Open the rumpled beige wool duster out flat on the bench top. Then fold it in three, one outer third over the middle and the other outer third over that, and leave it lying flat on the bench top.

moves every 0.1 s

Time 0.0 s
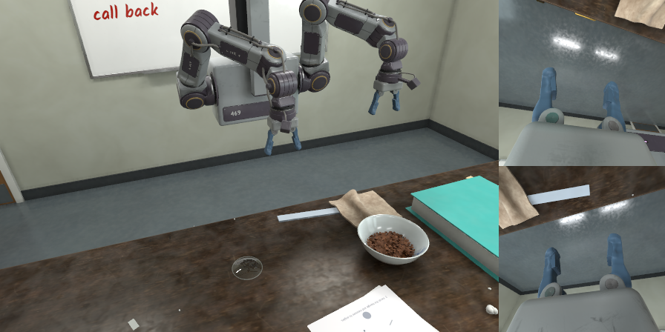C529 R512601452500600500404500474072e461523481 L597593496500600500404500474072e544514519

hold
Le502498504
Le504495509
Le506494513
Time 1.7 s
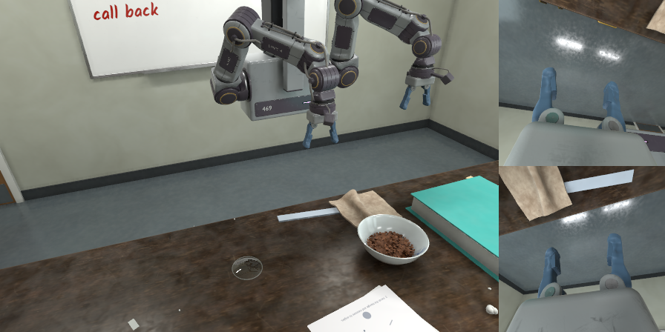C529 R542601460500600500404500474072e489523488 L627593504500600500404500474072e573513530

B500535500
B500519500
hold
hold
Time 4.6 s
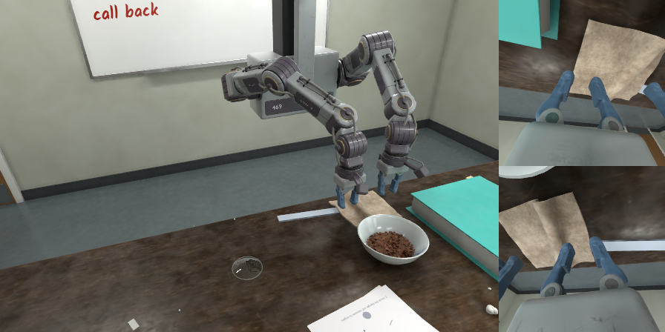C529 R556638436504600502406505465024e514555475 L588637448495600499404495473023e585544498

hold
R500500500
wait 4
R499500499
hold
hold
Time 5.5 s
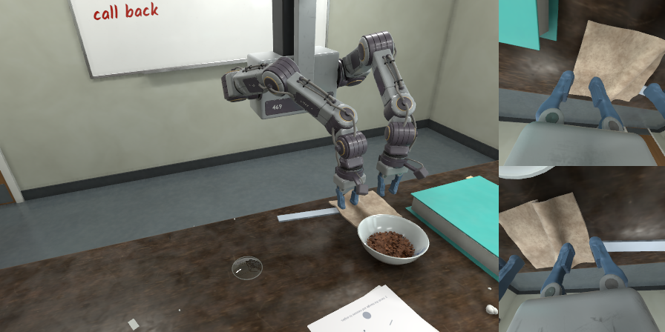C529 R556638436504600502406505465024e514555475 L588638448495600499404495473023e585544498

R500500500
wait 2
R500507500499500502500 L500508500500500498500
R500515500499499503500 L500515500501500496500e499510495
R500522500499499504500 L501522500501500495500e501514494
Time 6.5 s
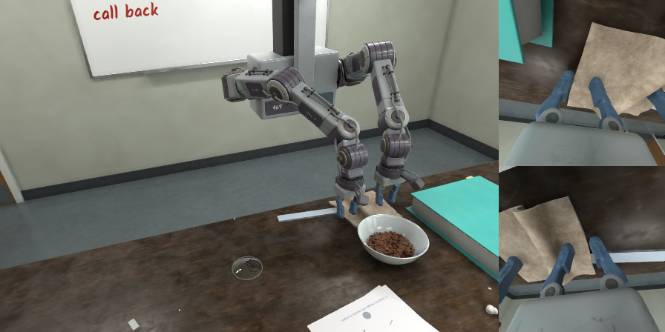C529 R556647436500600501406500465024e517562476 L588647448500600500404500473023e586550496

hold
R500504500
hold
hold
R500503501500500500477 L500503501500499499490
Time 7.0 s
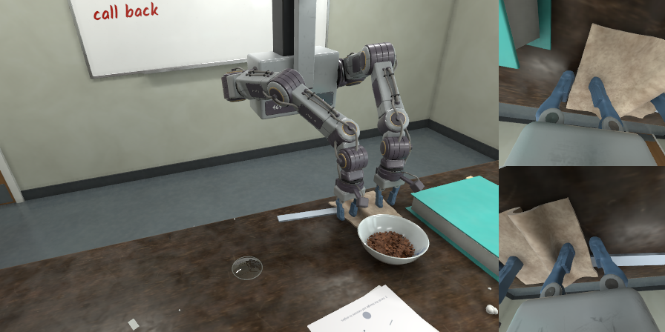C529 R556648436500600500407501465023e517563475 L588648448499600500404499473023e586551495

R500502501 L500502501500499499490
L500502501500499499490
L501502501500500499490
L501501501501500499493
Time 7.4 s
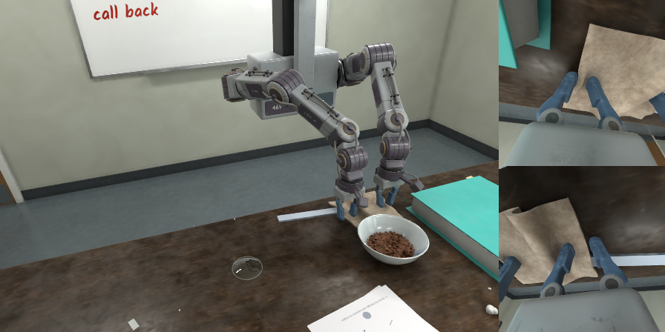C529 R556648436501600500407501464022e517562475 L588648448500600499404500473013e586551495

R499501500 L501501501501500500493
hold
R499499500 L500499501
R500492501501500498500 L500491501499500502500
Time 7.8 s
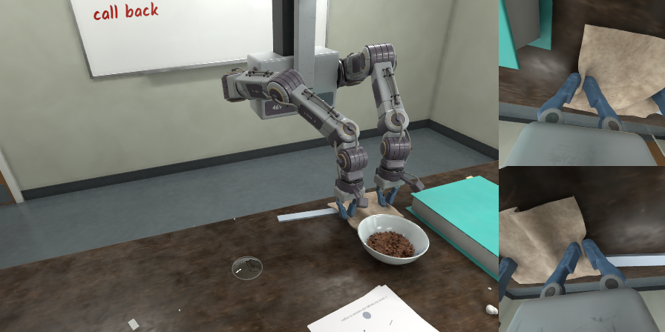C529 R556648436501600500406501465003e517563475 L588648448500600500404500473004e586551495

R499483501501500496500 L499481500498500505500
R496474499502501493500 L494472498498500508500
R491469497503501492500 L487467496498500508500
R481469495503502493500 L475469492498501507500
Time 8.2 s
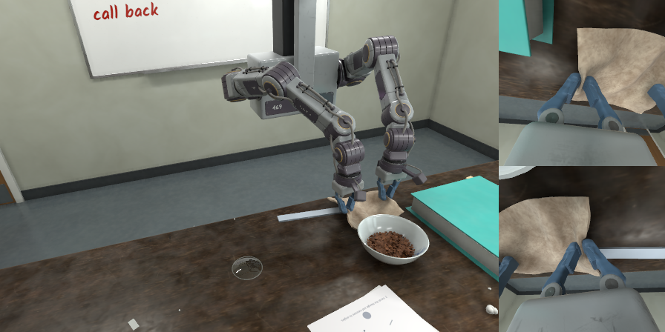C529 R555641436506600502406507465003e512556474 L586641447493600498404493473004e588546498

R471471493502503495500 L465473490499501505500
R463474492502504496500 L458477488499501504500
R460476492502504497500 L455478487
R458478491501504498500 L454479486500500502500
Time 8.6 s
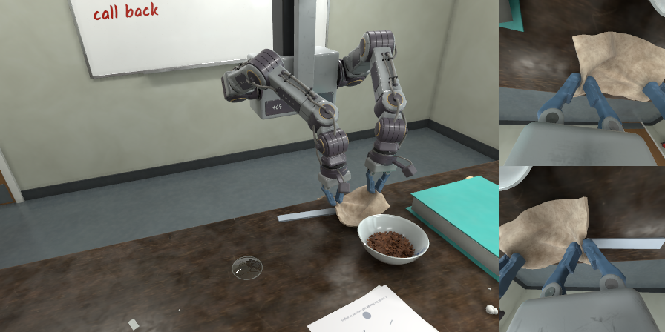C529 R545633433512599504406512469003e501547472 L575633444489599497404488474004e585543499

R459479491501504498500 L455479486500500502500
R463481492501504498500 L458482488499500503500
R469484493 L464485490
R479489496501502499500 L476490494
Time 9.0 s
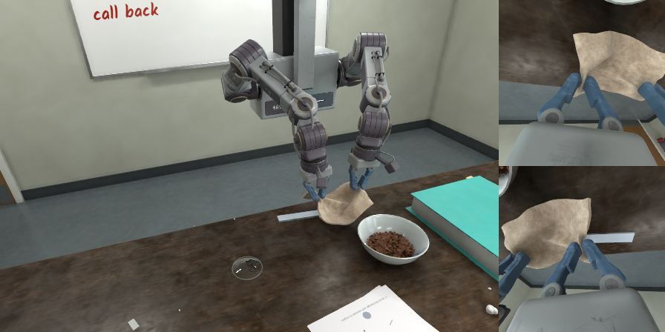C529 R533626430514599504405515473003e491541472 L561626440486599496405486474004e580544499

hold
R496498499500501500500
R499500500
hold
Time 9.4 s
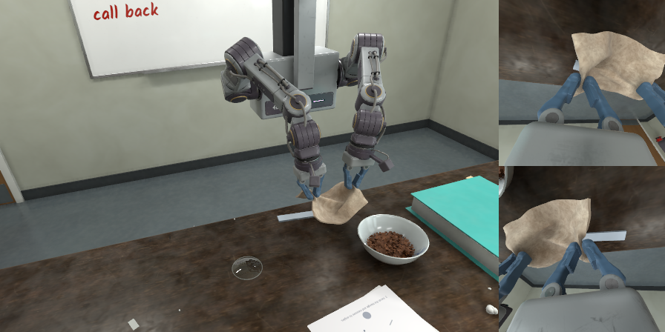C529 R530625430515599504405515474003e489540472 L558625439486599496405485474004e579544499

hold
B500499500
B500495500
B500487500
B500478500
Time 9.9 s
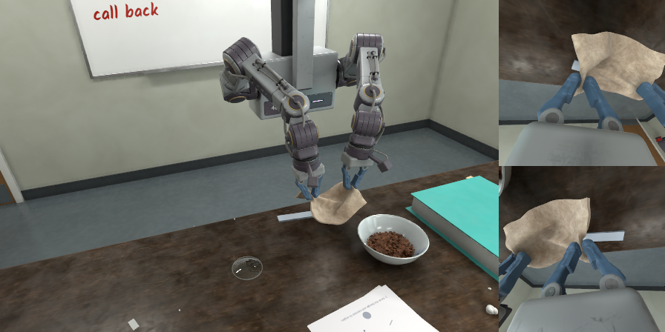C529 R528625429515599504405515474003e487540471 L556625438486599496405485474004e577544498

B500469500
B500461500
B500453500
B500447500
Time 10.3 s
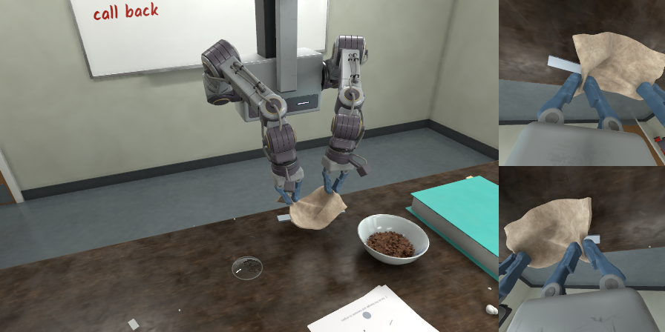C529 R513625425515599504405515474003e471540467 L541625434486599496405485474004e561544494

B500441500
B500437500
B500433500
B500430500
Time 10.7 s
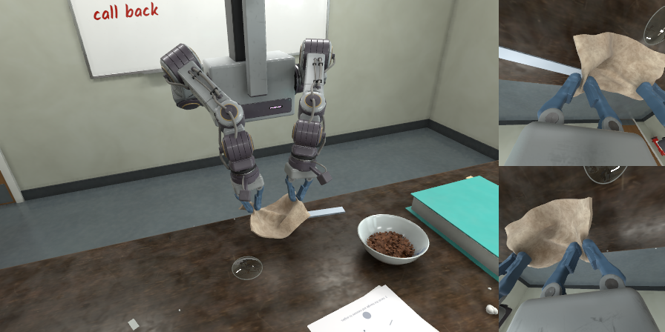C529 R487625418515599504405515474003e445540460 L515625427486599496405485474004e536544487

B500429501
B500430501
B500431500
B500433500
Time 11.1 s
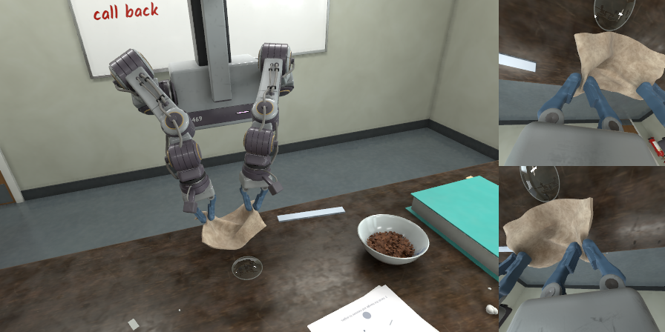C529 R457625410515599504405515474003e416540452 L486625419486599496405485473004e506544479

B500436500
B500441500
B500447500
B500454500
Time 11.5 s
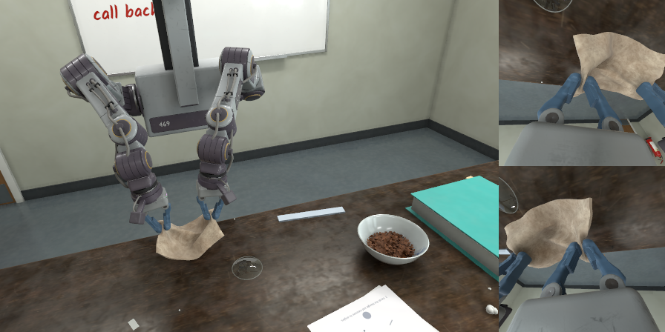C529 R432625403514599504405515474003e391540445 L460625412486599496405485473004e481544472

B500462500
B500470500
B500478500
B500487500
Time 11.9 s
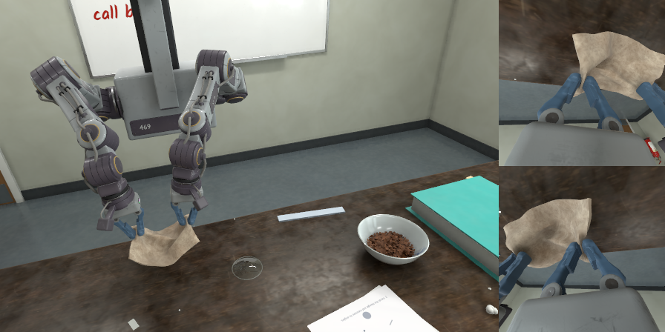C529 R419625400515599504405515474003e378540442 L447625409486599496405485473004e468544469

hold
hold
hold
hold
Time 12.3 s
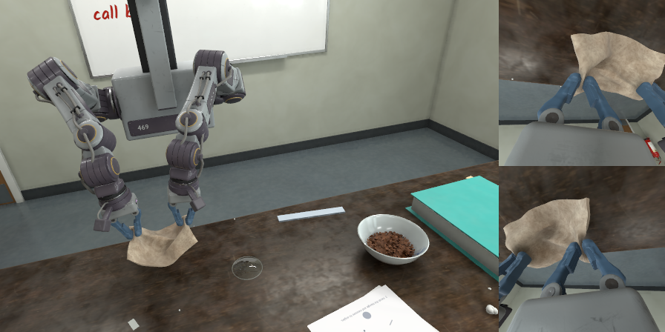C529 R418625399515599504405515474003e377540441 L447625408486599496405485473004e467544468

hold
hold
hold
hold
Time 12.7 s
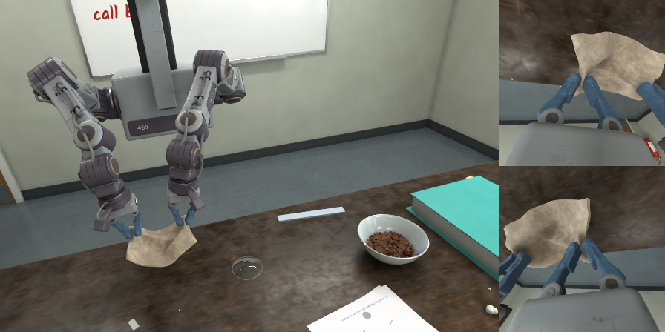C529 R418625399515599504405515474003e377540442 L446625408486599496405485473004e467544468

hold
hold
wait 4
R495508496500500501500 L495507496500500502500
R489516491500500502500 L490515491499500504500
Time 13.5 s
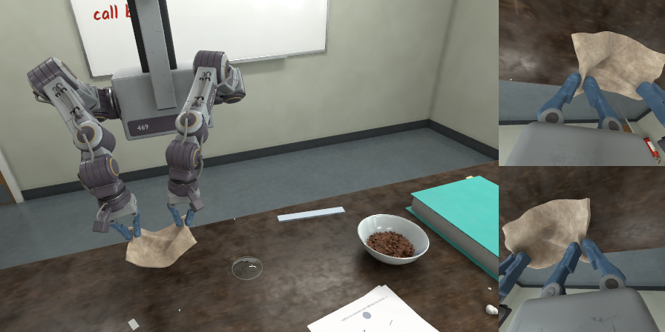C529 R418626399514599504405515474003e377540441 L446626408485599496405484473004e467544468

R484525486499500503500 L484524487498500506500
R480530484499500504500 L482529484498501507500
R480532485498500505500 L486533487
R480532487498500506500 L493534490500500502500
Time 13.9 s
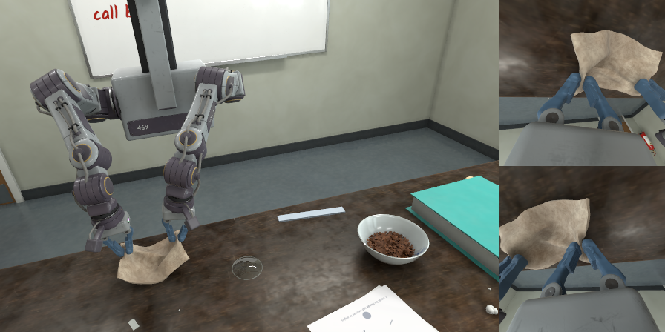C529 R412635394510599503404510474003e378546438 L441635403479598495406478474004e467554464

R482530490497500508500 L502532496500500498500
R483529493498500508500 L508529500501500495500
R485526495498501507500 L512525502501500494500
R487522497498500505500 L512521502
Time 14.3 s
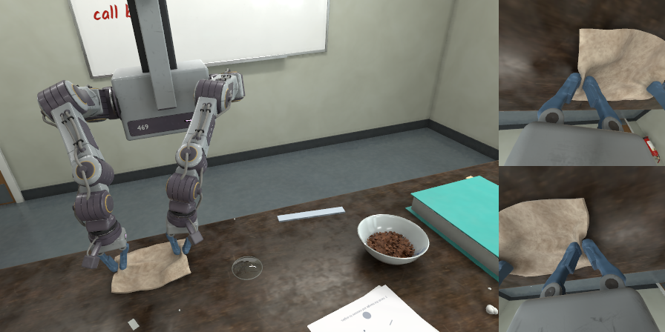C529 R406644392502600501404502474003e381552436 L443644403483598496405483474004e466562462

R491515498 L508514502
L504508501
hold
hold
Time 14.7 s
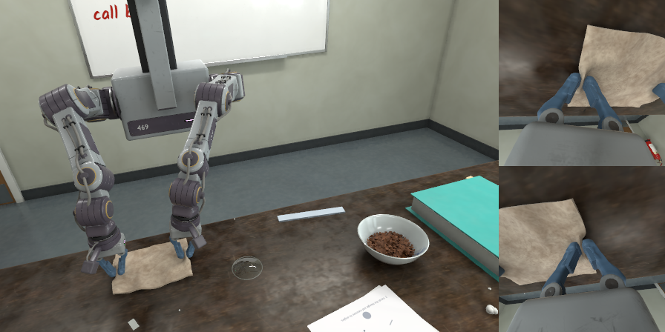C529 R405647391500600500404500473003e381555436 L444647403484599496405484474004e466564462

hold
hold
R498499500500500500521 L502499501500500499520
R498497499 L503497501
R497490499 L505490501
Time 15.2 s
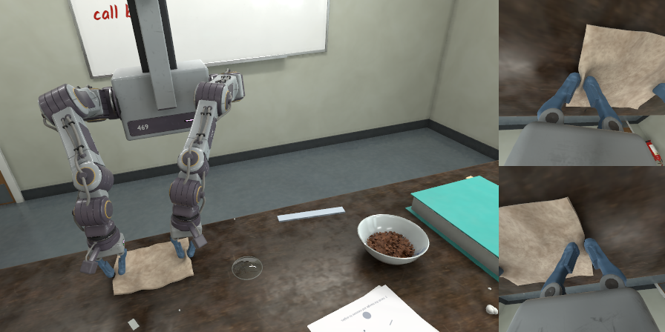C529 R404647391500600500404500473013e381554436 L445647404485599496405484474009e466564462

R497483500 L507481502
R497477502 L513471506
R497476504 L520465511501500499500
R499482504 L530463519501500498500
